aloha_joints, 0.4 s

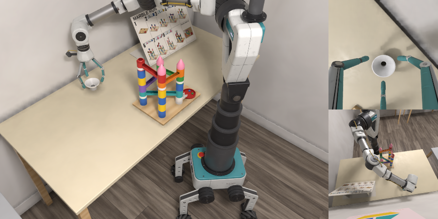R joints 87 32 -113 46 -74 70 -46, 692 -279 819, 0 0 -100, -53 -85 0, 99, tips 0 -56 200, 49 28 200, -48 28 200. Torso joints 378. Base. Camera 381 1000 1873, -5 -70 -71, -100 7 0
[1.523, 0.556, -1.977, 0.801, -1.298, 1.213, -0.799, 0.57, 0.000, -0.056, 0.200, 0.049, 0.028, 0.200, -0.048, 0.028, 0.200, 0.378, 0.000, 0.000, 0.000]

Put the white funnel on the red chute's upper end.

[1.449, 0.523, -1.970, 0.731, -1.297, 1.162, -0.830, 0.47, 0.000, -0.046, 0.200, 0.040, 0.024, 0.200, -0.040, 0.023, 0.200, 0.378, 0.000, 0.000, 0.000]
